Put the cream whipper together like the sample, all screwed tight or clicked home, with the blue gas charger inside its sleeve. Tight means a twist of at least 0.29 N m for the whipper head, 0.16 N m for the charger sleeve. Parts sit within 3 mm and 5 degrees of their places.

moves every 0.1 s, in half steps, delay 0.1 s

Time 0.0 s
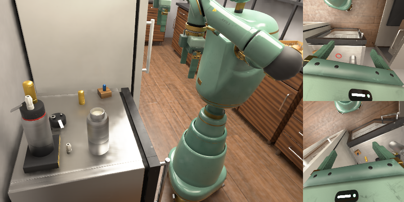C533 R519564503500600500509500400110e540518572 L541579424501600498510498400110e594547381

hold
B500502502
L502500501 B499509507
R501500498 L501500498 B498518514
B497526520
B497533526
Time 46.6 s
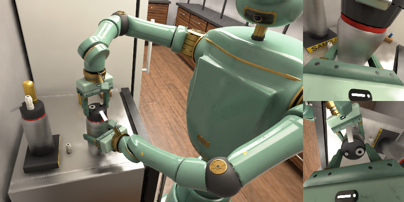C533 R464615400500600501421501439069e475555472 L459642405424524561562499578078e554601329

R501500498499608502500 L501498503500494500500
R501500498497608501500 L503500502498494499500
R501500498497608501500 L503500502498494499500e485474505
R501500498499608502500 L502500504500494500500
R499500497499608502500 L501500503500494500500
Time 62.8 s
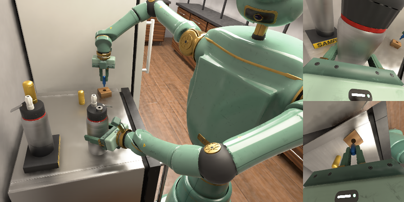C533 R453633498499600501599501513016e512540520 L459642404416525548549499587078e549593331

R511396430499464497500
R514408418501462498500
R515418409500462500500
R517424401498462499500
R517428394498462499500
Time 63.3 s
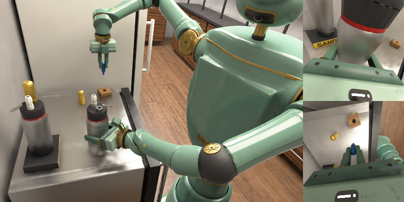C533 R455610480499600501591500541016e513532517 L459642404416525548549499587078e549593331

R516434391498464499500
R518444387498464499500
R518450383498462499500
R519454381497462498500
R519458381496464500500
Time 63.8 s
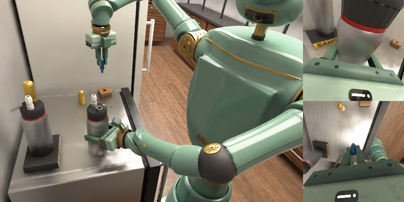C533 R459593451499600502572499570016e504523504 L459642404416525548549499587078e549593331

R520468380496464500500
R521478378497462498500
R520490372498462499500e462490408
R519504374497464501500e451518415
R517528389497466501500e443542427
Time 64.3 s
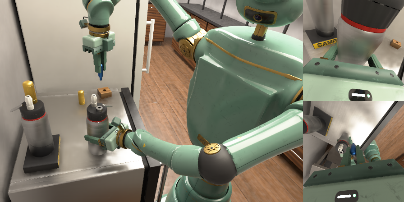C533 R464586418500600501544499590016e495514480 L459642404416525547549499587078e549593331

R515546411496468500500e447554441
R510552443496478500500
R506544471497488501500
R503526490
R501508498498498499500
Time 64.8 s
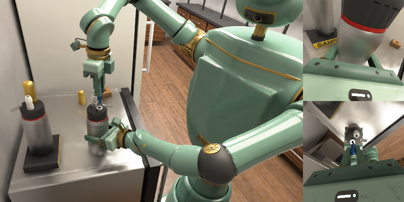C533 R467596398500600500522500598016e485523465 L459642404416525547549499587078e549593331

hold
hold
R500500500
R497504501
R495508501
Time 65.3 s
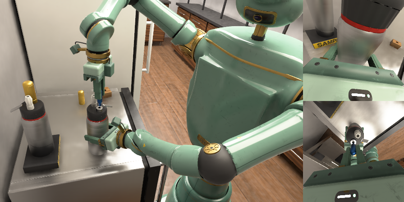C533 R467597398500600500521500598016e484524465 L459642404416525547549499587078e549593331

R496510502e495510501
R499510502
R502510501
R502510501
R500514500
